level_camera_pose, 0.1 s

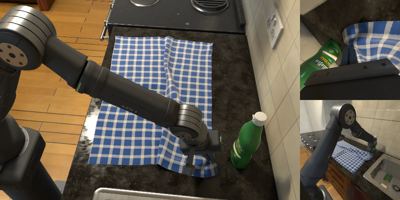R 188 756 397, 43 90 6, -90 42 12, 2. Camera 790, 0 77 63, 100 -1 0
R547689349543590506410542512002

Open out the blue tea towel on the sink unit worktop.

R550691348545589506411544511000
